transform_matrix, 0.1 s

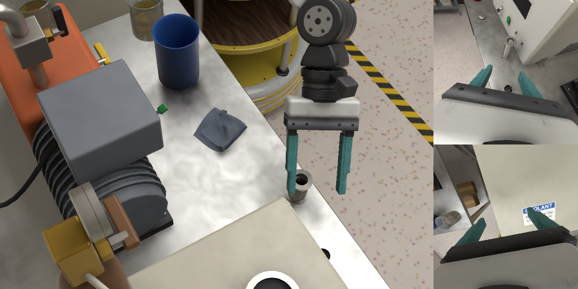R 504 96 260, 0 0 -100, 0 -100 0, 110. L 420 938 93, 36 61 -71, 86 -50 0, 70. Camera 772 1207 890, -27 -45 -85, -87 49 1
right matrix: 1.000 0.000 -0.002 0.504 0.000 -1.000 -0.002 0.096 -0.002 0.002 -1.000 0.260; gripper: 0.110
left matrix: 0.353 0.865 0.358 0.420 0.613 -0.502 0.610 0.938 0.707 0.004 -0.707 0.093; gripper: 0.070

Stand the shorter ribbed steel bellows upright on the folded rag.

right matrix: 1.000 0.001 -0.001 0.504 0.001 -1.000 -0.001 0.096 -0.001 0.001 -1.000 0.260
left matrix: 0.392 0.856 0.338 0.419 0.643 -0.517 0.564 0.928 0.657 -0.004 -0.753 0.095
